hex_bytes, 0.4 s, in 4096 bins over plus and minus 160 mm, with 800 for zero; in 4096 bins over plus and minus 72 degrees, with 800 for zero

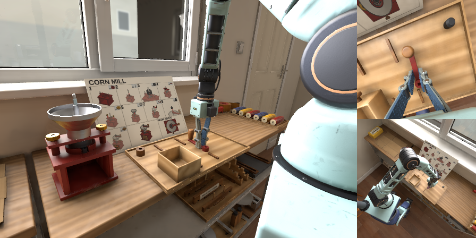R 110 329 675, 0 100 0, 82 0 57, 15. Base. Camera 358, 2 32 95, 100 -5 0

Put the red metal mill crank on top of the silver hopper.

8057F7752800800800FFA800800800
